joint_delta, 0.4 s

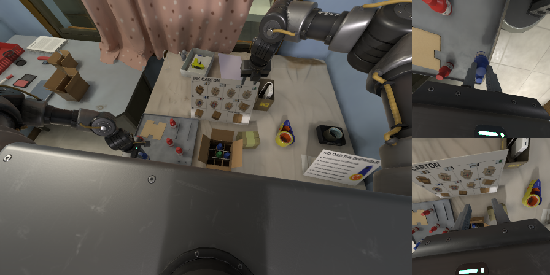R joints 95 13 -105 77 -72 -6 148, 644 -121 390, 26 0 -97, 11 -99 3, 46. L joints 66 61 -123 118 -43 -33 -134, 286 389 157, 0 0 -100, -100 0 0, 22. Torso joints 942. Base. Camera 110 9 875, 41 6 -91, 14 -99 0

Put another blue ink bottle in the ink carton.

R500500500498501501498500 L648434497675302515790478 B500500500
